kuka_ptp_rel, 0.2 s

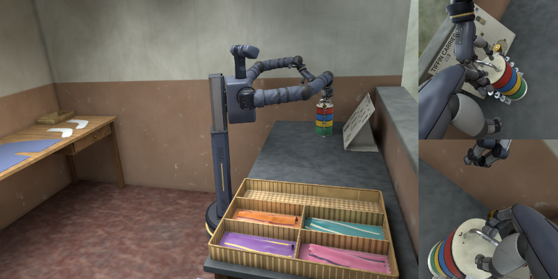R joints 92 2 -83 54 100 -62 -21, 626 118 1012, 0 0 -100, 33 94 0, 38, tips 15 20 124, 24 73 126, 6 73 125, -10 40 66, -21 39 60. L joints 115 61 -102 97 116 -63 -21, 539 242 1081, 0 0 -100, -57 82 0, 46, tips 15 -16 124, 23 -77 126, 6 -77 125, -10 -40 66, -21 -39 59. Torso joints 654. Base. Camera -106 -2141 1630, -4 94 -34, 100 1 -8

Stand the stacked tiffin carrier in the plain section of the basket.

R: GRIP(27.4)
R: SET_thumb({thumb_x -0.1, thumb_y 2.7, thumb_z 0.0})
R: SET_index({index_x 0.0, index_y -4.0, index_z 0.0})
R: SET_middle({middle_x 0.0, middle_y -2.6, middle_z 0.0})
L: GRIP(45.8)
